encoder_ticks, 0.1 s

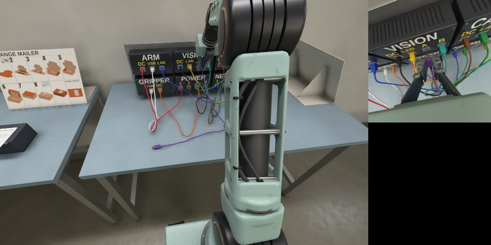R joints 0 27 -11 76 13 45 -14, 720 -64 219, 54 0 -84, 0 -100 0, 16. Torso joints 270. Base. Head -8 45. Camera 1 124 558, 70 -10 -71, -14 -99 0
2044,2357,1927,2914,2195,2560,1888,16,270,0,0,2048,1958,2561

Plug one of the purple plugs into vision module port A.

2044,2358,1928,2918,2197,2554,1884,0,270,0,0,2048,1957,2562
